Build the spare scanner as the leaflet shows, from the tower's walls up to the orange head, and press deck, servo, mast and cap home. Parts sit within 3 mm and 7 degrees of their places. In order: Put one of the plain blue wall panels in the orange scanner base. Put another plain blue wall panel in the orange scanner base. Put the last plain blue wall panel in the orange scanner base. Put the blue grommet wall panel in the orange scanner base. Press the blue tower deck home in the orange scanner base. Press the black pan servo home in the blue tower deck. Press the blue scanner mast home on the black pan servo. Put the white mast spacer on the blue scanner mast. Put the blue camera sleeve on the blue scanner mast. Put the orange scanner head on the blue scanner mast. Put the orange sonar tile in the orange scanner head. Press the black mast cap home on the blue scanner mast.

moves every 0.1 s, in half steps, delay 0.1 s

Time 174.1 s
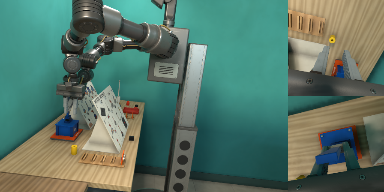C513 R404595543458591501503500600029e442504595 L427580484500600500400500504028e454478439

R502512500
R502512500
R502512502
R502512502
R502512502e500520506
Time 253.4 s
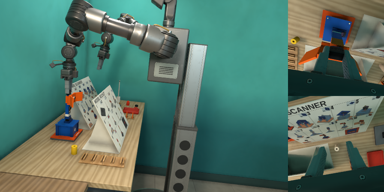C513 R427547633479598500503500600042e462458686 L405571542500600500503500600027e431475494

L502508500
hold
L500510500
L500512500
L502508500
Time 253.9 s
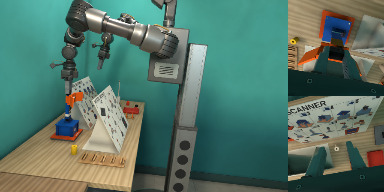C513 R427547633479598500503500600042e462458686 L405572543500600500503500600027e431476494

L502504498
L502506498
hold
L500508498
L500510498
L500500500500500500500
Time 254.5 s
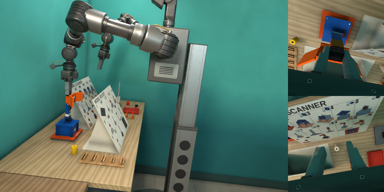C513 R427547633479598500503500600042e462458686 L405573543500600500503500600027e431476494

hold
L500498498
hold
hold
hold
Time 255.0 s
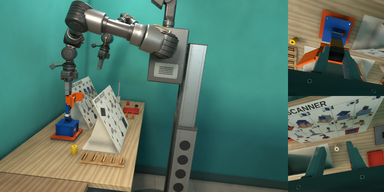C513 R427547633479598500503500600042e462458686 L405573542500600500503500600027e431476493

hold
hold
hold
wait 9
L502500500
hold
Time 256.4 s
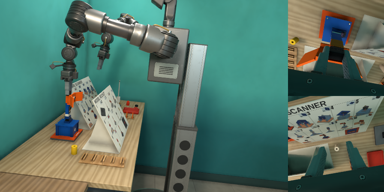C513 R427547633479598500503500600042e462458686 L405573542500600500503500600027e431476494

L500498500
L500498500
hold
L502498500
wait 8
L500496500
hold
